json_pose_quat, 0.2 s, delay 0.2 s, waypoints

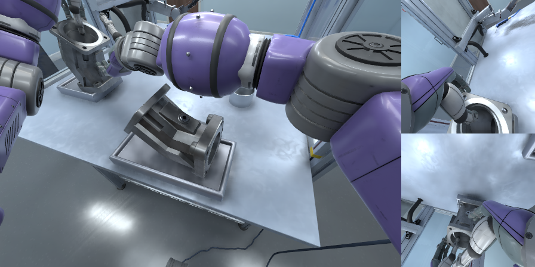R 512 405 191, 43 85 30, -6 36 -93, 96, tips 15 -12 123, 21 105 125, 4 106 125, -13 106 121. L 568 537 206, -7 16 -99, -73 -68 -5, 45, tips 15 -17 124, 21 -76 125, 5 -77 125, -13 -76 121. Camera 175 25 350, 60 21 -77, 33 -94 0
{"right": {"position": [0.512, 0.405, 0.191], "rotation": [0.801, -0.557, 0.195, -0.101], "gripper": 0.096, "thumb": [0.015, -0.012, 0.123], "index": [0.021, 0.105, 0.125], "middle": [0.004, 0.106, 0.125], "ring": [-0.013, 0.106, 0.121]}, "left": {"position": [0.568, 0.537, 0.206], "rotation": [0.057, -0.916, 0.393, 0.065], "gripper": 0.045, "thumb": [0.015, -0.017, 0.124], "index": [0.021, -0.076, 0.125], "middle": [0.005, -0.077, 0.125], "ring": [-0.013, -0.076, 0.121]}}

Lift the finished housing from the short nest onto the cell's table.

{"right": {"position": [0.512, 0.405, 0.192], "index": [0.021, 0.106, 0.124]}, "left": {"gripper": 0.035, "thumb": [0.015, -0.022, 0.124], "index": [0.021, -0.071, 0.125], "middle": [0.004, -0.070, 0.125], "ring": [-0.013, -0.068, 0.121]}}
